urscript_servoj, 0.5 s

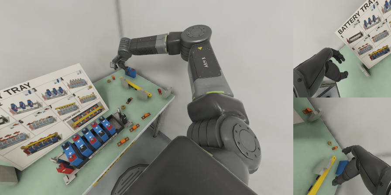R joints 116 47 -124 83 74 -47 25, 632 -339 143, 8 -31 -95, 96 26 0, 96, tips 15 -12 123, 24 106 124, 6 106 125, -10 40 66, -22 39 59. L joints 75 74 -50 118 71 -83 40, 455 340 216, 0 0 -100, -100 0 0, 36, tips 15 -21 124, 24 -72 125, 6 -72 126, -10 -40 66, -21 -39 59. Torso joints 263. Base. Head -42 45. Camera 85 -54 531, 48 -47 -74, -67 -74 4
servoj([2.0292, 0.8145, -2.1576, 1.4534, 1.2908, -0.8133, 0.4419]) # right
rq_move(0) # right
set_thumb([0.015, -0.012, 0.123]) # right
set_index([0.024, 0.106, 0.124]) # right
set_middle([0.006, 0.106, 0.125]) # right
set_ring([-0.010, 0.040, 0.066]) # right
set_little([-0.022, 0.039, 0.059]) # right
servoj([1.3112, 1.2906, -0.8808, 2.0610, 1.2435, -1.4564, 0.6975]) # left
rq_move(160) # left
set_thumb([0.015, -0.021, 0.124]) # left
set_index([0.024, -0.072, 0.125]) # left
set_middle([0.006, -0.072, 0.126]) # left
set_ring([-0.010, -0.040, 0.066]) # left
set_little([-0.021, -0.039, 0.059]) # left
set_torso([0.263])
set_base([0.000, 0.000, 0.0000])
set_head([-0.7321, 0.7869])

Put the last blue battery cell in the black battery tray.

servoj([1.8556, 0.7375, -2.0414, 0.9447, 1.5414, -0.7194, -0.1108]) # right
set_index([0.023, 0.106, 0.124]) # right
set_little([-0.021, 0.039, 0.058]) # right
set_thumb([0.015, -0.022, 0.124]) # left
set_index([0.024, -0.072, 0.126]) # left
set_ring([-0.010, -0.040, 0.065]) # left
set_base([0.000, 0.000, -0.0001])
set_head([-0.7293, 0.7870])
